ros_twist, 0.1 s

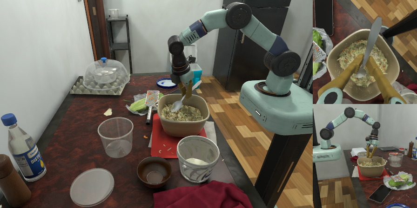R 344 -113 903, -27 -18 -95, -51 86 -1, 6. Camera 534 583 1281, -8 -85 -51, -100 10 -1

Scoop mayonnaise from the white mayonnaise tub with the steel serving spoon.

twist: {linear: {x: 0.005, y: -0.037, z: -0.002}, angular: {x: -0.07, y: 0.05, z: 0.68}}
gripper: {position: 0.000}
